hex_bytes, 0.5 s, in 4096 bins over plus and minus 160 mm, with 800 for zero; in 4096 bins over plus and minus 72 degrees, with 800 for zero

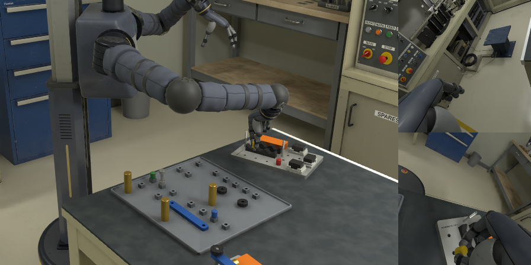R 201 726 1568, 0 100 -1, -23 1 97, 4, tips 15 33 124, 17 59 125, 6 46 63, -10 42 56, -22 41 51. L 94 546 2091, 0 100 0, -100 0 -3, 96, tips 15 12 123, 21 -106 124, 4 -106 125, -12 -107 122, -28 -104 102. Base. Camera 802, 1 41 91, 100 -3 0

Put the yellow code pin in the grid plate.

78389E92D7F78037F0FFF8158008008008008008008008007FB80F7FA800800800800800800800800800000800800800800800800800800800800800800800800800800800800
